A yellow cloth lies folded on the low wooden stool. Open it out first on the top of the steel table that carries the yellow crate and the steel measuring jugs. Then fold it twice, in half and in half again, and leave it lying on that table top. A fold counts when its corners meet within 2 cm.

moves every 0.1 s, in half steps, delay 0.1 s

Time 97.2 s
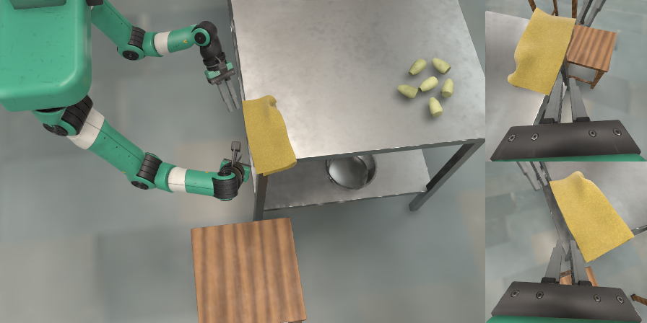C567 R504867413519574565596500473013e437834388 L497867452533574441413500450012e419838495

R503518500 L503516500500502500500
hold
hold
hold
hold
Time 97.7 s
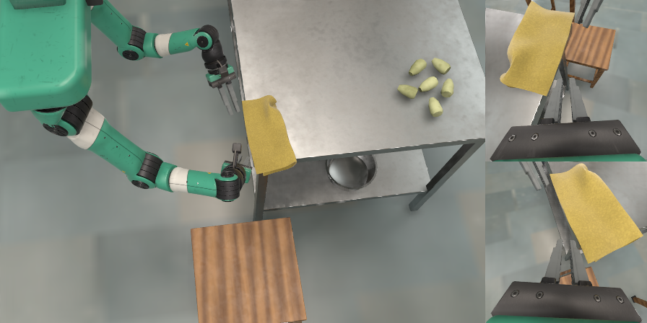C567 R504871413518574564597500474013e437834388 L497871452532574441412500452012e419838495

R506500500 L506500500
R511500503 L511500500
R518500501 L521500501
R523500503 L525500503
R524500501 L528500503
R525500503 L528500503
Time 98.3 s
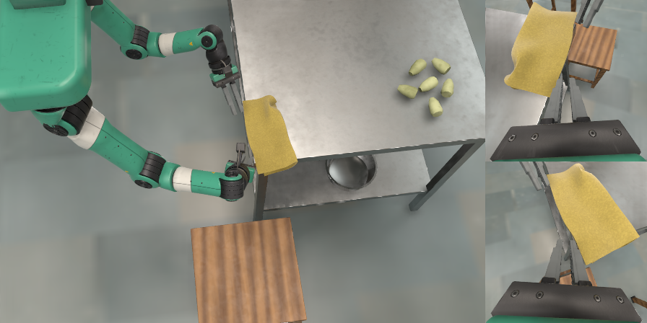C567 R507871413517574565597500474013e439833388 L501871452532574441412500452012e422837495

R521498501 L523500503
R517500503 L520500503
R513500501 L513500501
R508500500 L510500501
hold
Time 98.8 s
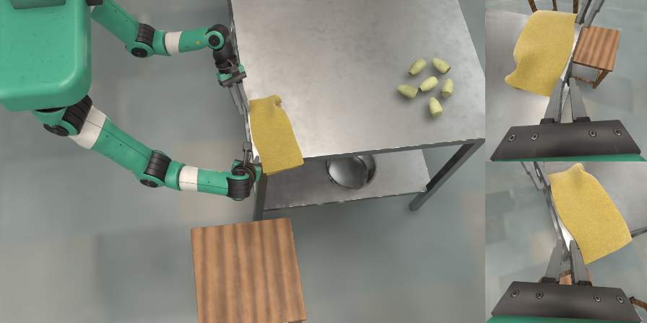C567 R512871414517574565597500474013e443831387 L505871453532574441412500452012e426835495

hold
R500500500
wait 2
R493482496500500500540 L500478500
R487464493501502501540 L501460499501498499500
R489456486506510497540 L520452494499496490500
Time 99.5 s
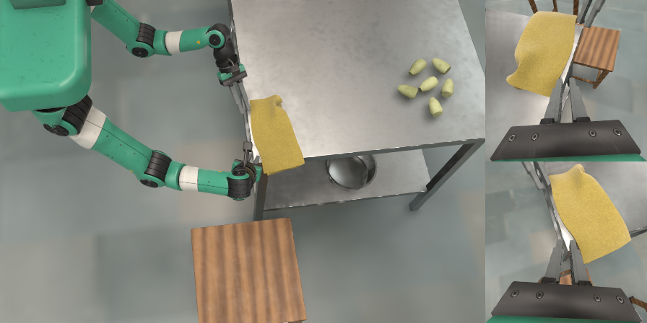C567 R511869413518574564597500474016e444830387 L506869453533574441412500452012e427834495

R493460484511520494537 L540460489497494480500
R499466482516526493500 L559474486497492472500
R504466482516528493500 L568484483497492469500
R507466479517528492500 L572496484497490469500
R507468479517528492500 L568508486496492470500
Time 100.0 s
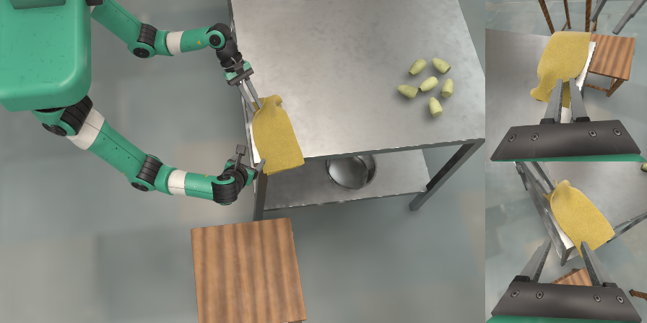C567 R511860409532568567591499458060e438834386 L516862450547567442416514447012e428833493

R504474482516524493500 L552524490497494480500
R504478487511520494500 L535536493
R504484490508514497500 L523536497
R503488494506510497500 L513530499
L508518500
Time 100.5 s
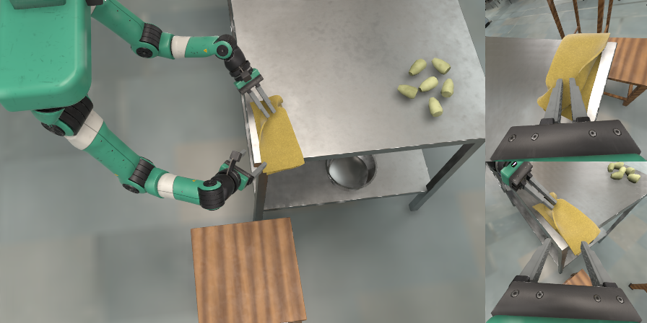C567 R512855406545559566583500444060e432837385 L526868449556560443420522445012e431831492

L503512500
hold
hold
L507508507499500504540
L518508513496500510540
L527508518494500514540
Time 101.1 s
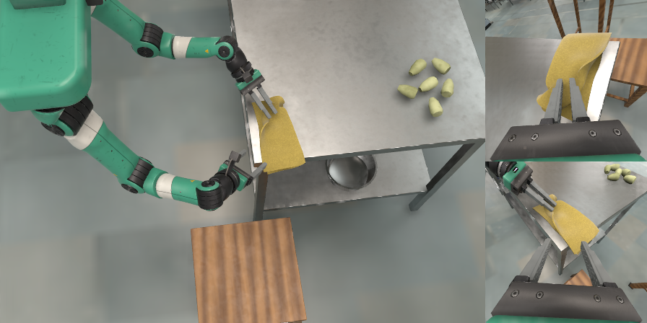C567 R512855406547559566582500443060e431837386 L527868449556559442420522444013e432830492

L527508521494500514540
L523510517494500514540
L516510513494500511527
L507512507
hold
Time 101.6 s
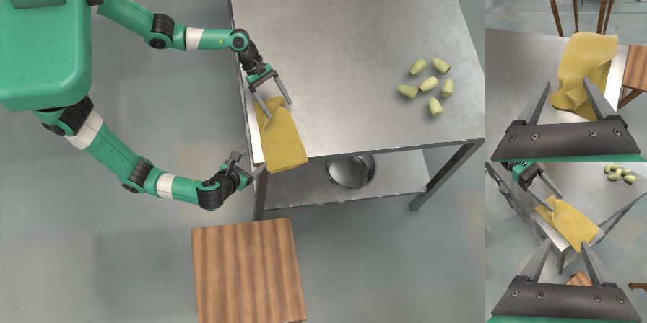C567 R512854406547559566582500443060e431837386 L534868453551560438418511443072e442823495

hold
hold
hold
L486498500
L470488501
L452480503
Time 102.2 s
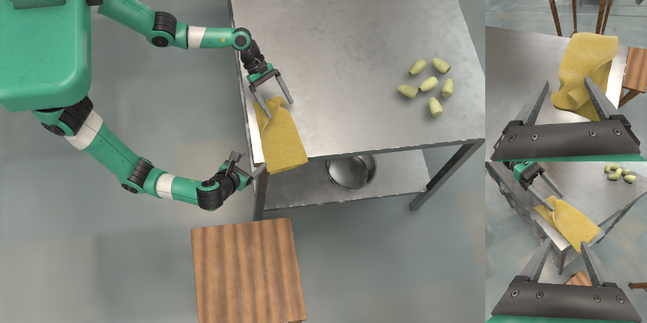C567 R512854406547559566582500443060e431837386 L534868453550560438418509443072e443822495

L441474506503498500500
L436468510499496504500
L435464514496494507500
L435464520492492511500
L438464525490488513500
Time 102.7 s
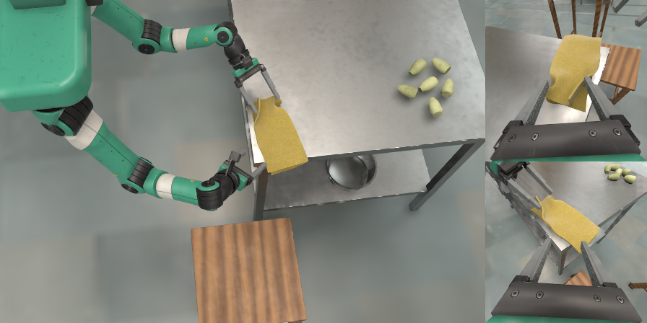C567 R512854406547559566582500443060e431837386 L521862454550561439420508441072e431832496

L442468535493486510500
L446474542497484506500
L458480542497486503500
L466486537499488501500
L477490528499492501500
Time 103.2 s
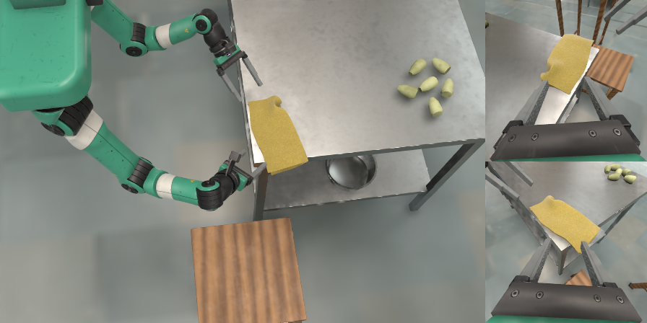C567 R512854406547559566582500443060e431837386 L509855462553561442426501432072e420838498

L484494518500494500500
L493496510
hold
L499500501
hold
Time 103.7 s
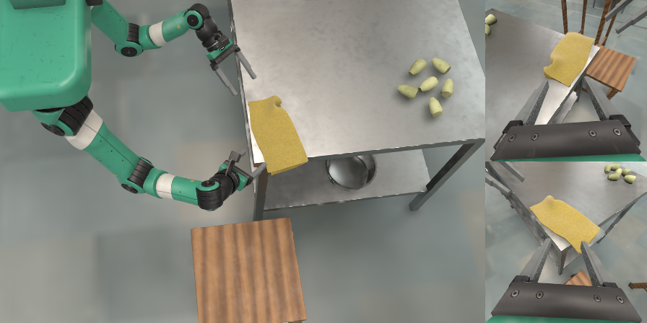C567 R512854406547559566582500443060e431837386 L505853466556561444429500429072e416839499

hold
B502503500
B506510500
B513520500
B519531500
B525541500
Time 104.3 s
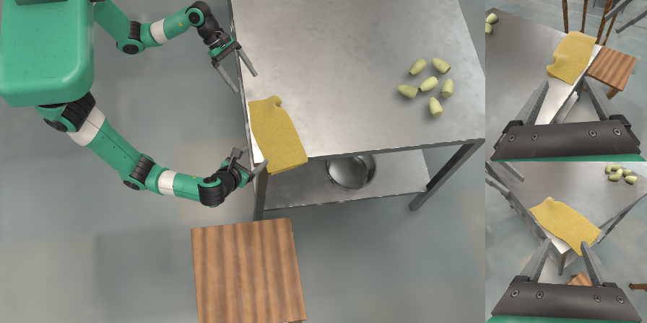C567 R514855410547559566582500443060e433837390 L507853470556561444429500429072e418840503

B529548500
B531552500
B533554500
B533553499
B531551499
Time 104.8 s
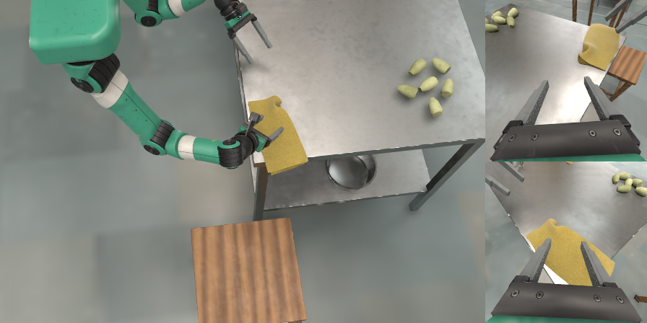C567 R526855438547559566582500443060e445837418 L520853498556561444429500429072e430840531

B528546500
B524539500
B518530500
B510519500
B503508500
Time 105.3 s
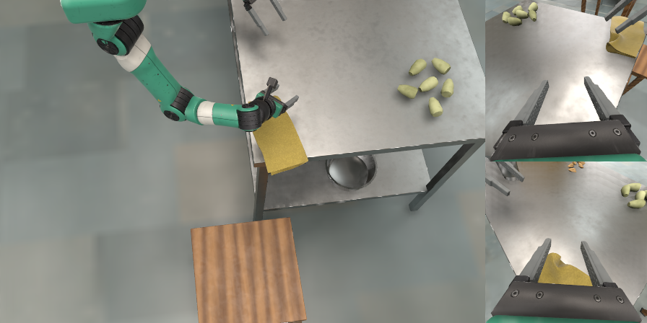C567 R538854463547559566582500442060e457837442 L531853523556561444429500429072e442840556

hold
hold
hold
hold
hold
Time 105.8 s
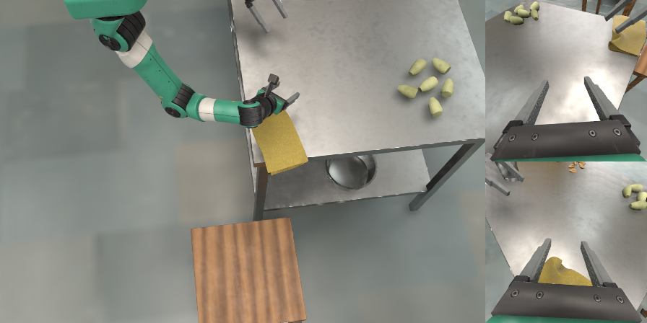C567 R538854464547559566582500442060e457837444 L532853524556561444429500429072e442840558

hold
R497498486504508501518 L497500492500502500469
R494496469511516503500 L494500483499506499500
R492492449517524503500 L490502470497510497500
R492490438521530504500 L489502463496512499500
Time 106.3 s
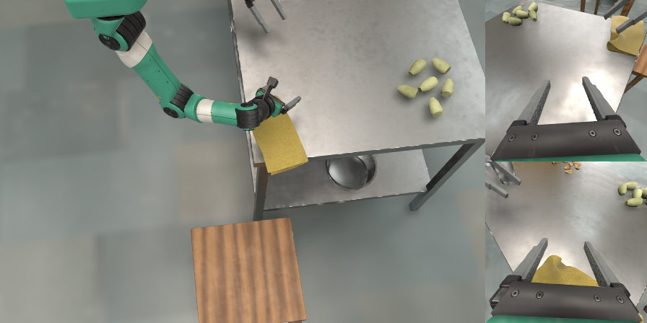C567 R538854461550557566578503438078e456838444 L531853523555561443428500431058e442840557

R492490432524534504500 L489502458496512499500
R490490431525534506500 L489502458496512499500
R489490429525534506500 L486502458497514497500
R489490429524536504500 L487502459497514497500
R490490431524536504500 L487502459497514497500
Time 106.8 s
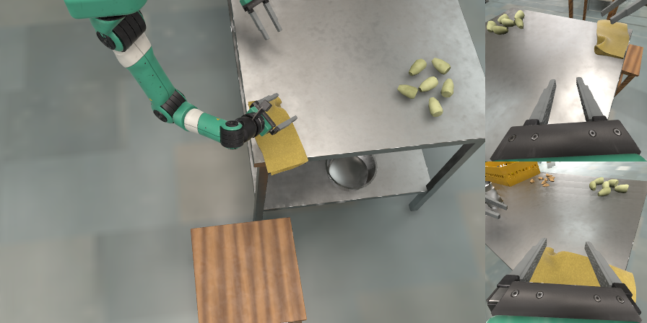C567 R536852446564547561559519422078e450839441 L528854513550558436421500439041e442840556

R489490432523536506500 L487502459496512499500
R490488431524534507500 L487502459496512499500
R489488429524534507500 L487502459496512499500
R490490431524536504500 L487502459496514496500
R490490431524536504500 L487502459496514496500
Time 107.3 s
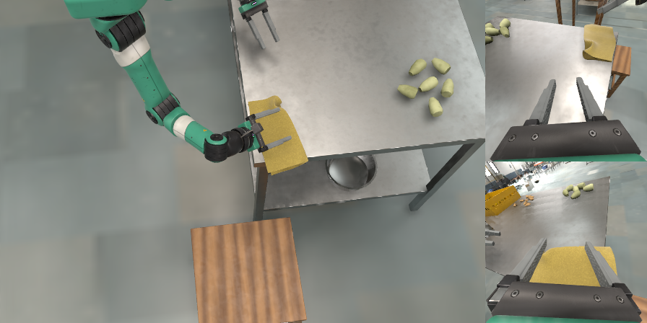C567 R534849430577540549535537414078e445840439 L526854504544556430416499446041e442840554

R490490431524536504500 L489506460497514497500
R490490431524534504500 L489506460496514499500
R490494431524534504500 L492508463494512500500
R492498435525534506500 L490508467493512501500
R492504443528530506500 L492510472493512504500
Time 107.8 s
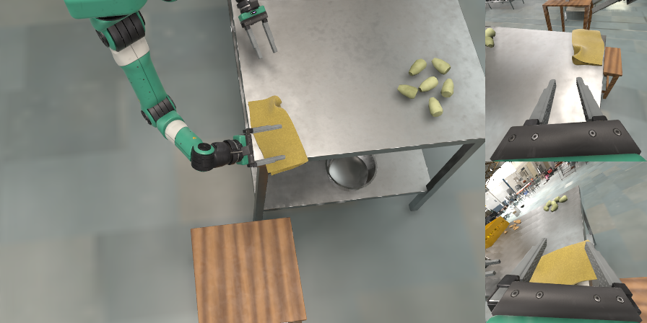C567 R532847414587536534510555417078e442841438 L524856495537552423410499456041e443839552

R496510453531524506500 L492510472492512506500
R497516463535516504500 L493512473492510506500
R499522470540512506500 L492512472492510506500
R500526475541508504500 L493514473493510504500
R501528479541508504500 L493514473493512504500
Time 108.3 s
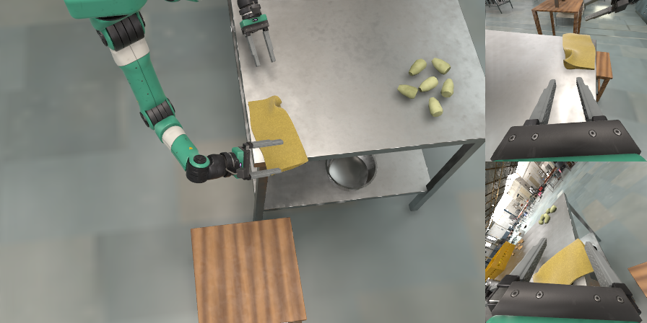C567 R531850405590532530495575434078e441840436 L522858489529549417407493464041e446838551

R501530479541508504500 L493516473493512504500
R500532480541508504500 L492514475492512506500
R500534480542508503500 L493514473492512506500
R501532479542508503500 L493514473493512504500
R501532479541506504500 L492516472493512504500
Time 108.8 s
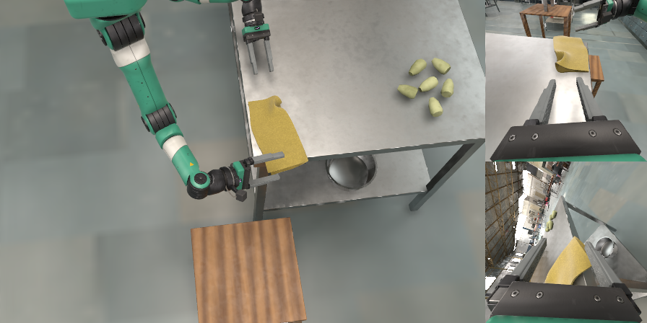C567 R531857400591524534490592463078e443838431 L520862483519544412404488473041e450836550

R503530480540506503500 L492516475493510504500
R500528483535506504500 L494512477493508504500
R499524487528506503500 L494510483496506504500
R500516492520504503500 L496506487497506503500
R500512494513502501500 L497504492
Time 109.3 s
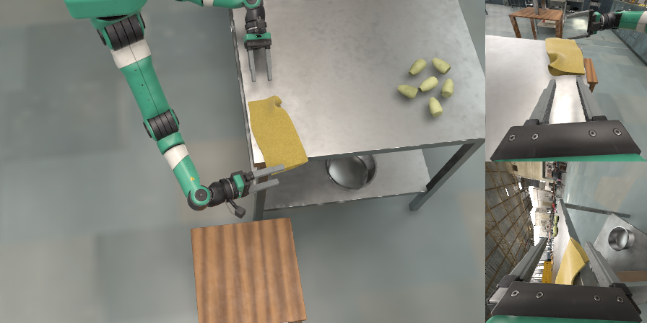C567 R531864397592516535486599490078e446834424 L519865477511540409403484481041e454834548

R501506496
hold
R500500500501500501500
hold
hold
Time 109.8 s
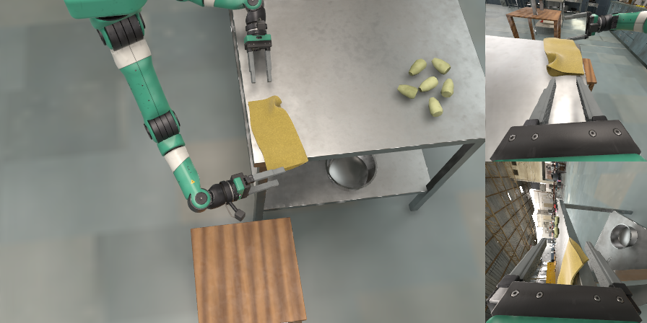C567 R532865396592516535485599494078e446833422 L519865477510540409403483482041e455833548

L503490492503496494517
L504478484507492487500
L507468473513486479500
L508464463516480476500
L516468439513474482500
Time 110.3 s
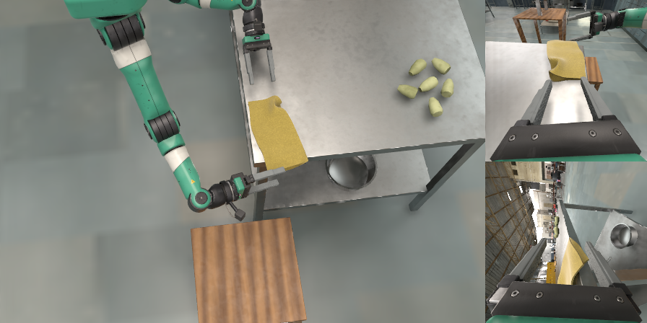C567 R532865396592516535485599495078e446833422 L520861473519544412403493476058e452835547

L523478418508470492500
L525490401507466499500
L527500397504466501500
L525518401504470501500
L524538411504476501500
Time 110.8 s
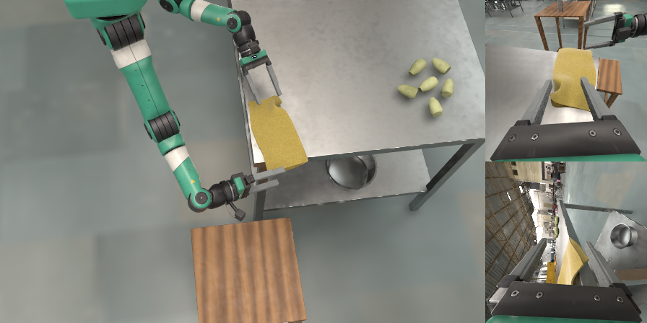C567 R532865396592516535485599494078e446833422 L525858454540549423411500454058e449834537

L521550434503484500500
L514554458
L510548479
L507538490
L506522494
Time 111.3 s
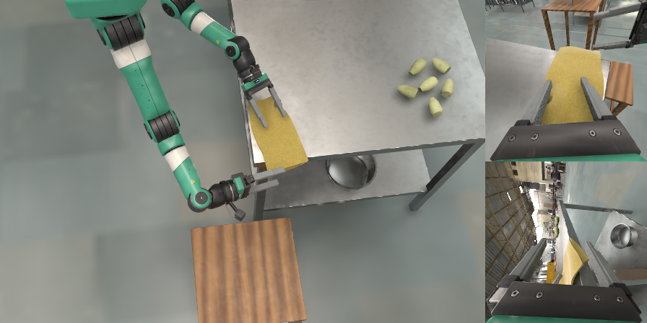C567 R532865396592516535485599495078e446833422 L529869442547549427416500446058e454826525

L500512497501500501497
L499506499501500501509
L499506501501500501490
hold
L499506501
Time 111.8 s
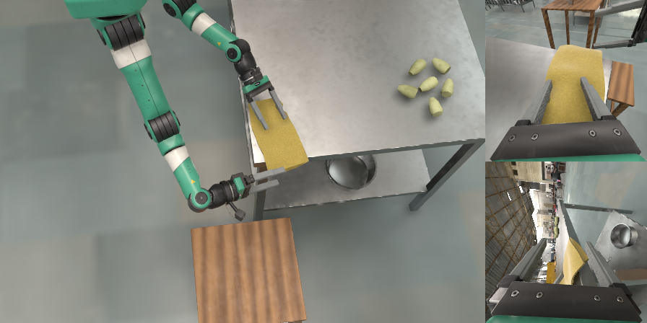C567 R532865396592516535485599495078e446833422 L530869441547549427416500446052e454825525

L499506501503500500506
hold
hold
L499506501501500501500
hold
